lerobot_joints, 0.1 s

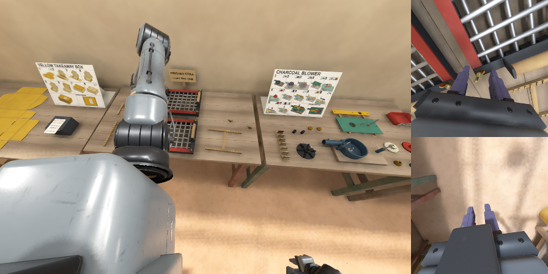R joints 59 11 -79 43 -69 -23 115, 554 -130 771, 0 0 -100, 0 -100 0, 24. L joints -11 103 -113 86 34 16 -130, -113 712 879, 0 0 -100, -71 -71 0, 44. Torso joints 485. Base. Head 85 58. Camera 166 69 1604, 5 53 -85, 100 -9 0
{"right_j1.pos": 58.8, "right_j2.pos": 10.8, "right_j3.pos": -79.4, "right_j4.pos": 43.2, "right_j5.pos": -69.0, "right_j6.pos": -23.5, "right_j7.pos": 115.1, "right_grip.pos": 25, "left_j1.pos": -11.1, "left_j2.pos": 103.3, "left_j3.pos": -112.6, "left_j4.pos": 86.4, "left_j5.pos": 34.4, "left_j6.pos": 15.8, "left_j7.pos": -130.3, "left_grip.pos": 47, "t1.pos": 484.8, "forward.pos": 0.0, "left.pos": 0.0, "turn_left.pos": 0.0, "pan.pos": 84.9, "tilt.pos": 57.9}

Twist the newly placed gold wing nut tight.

{"right_j1.pos": 58.8, "right_j2.pos": 10.8, "right_j3.pos": -79.4, "right_j4.pos": 43.2, "right_j5.pos": -69.0, "right_j6.pos": -23.5, "right_j7.pos": 115.1, "right_grip.pos": 25, "left_j1.pos": -7.2, "left_j2.pos": 103.9, "left_j3.pos": -115.0, "left_j4.pos": 86.7, "left_j5.pos": 32.7, "left_j6.pos": 16.4, "left_j7.pos": -104.4, "left_grip.pos": 47, "t1.pos": 484.8, "forward.pos": 0.0, "left.pos": 0.0, "turn_left.pos": 0.0, "pan.pos": 84.9, "tilt.pos": 58.0}
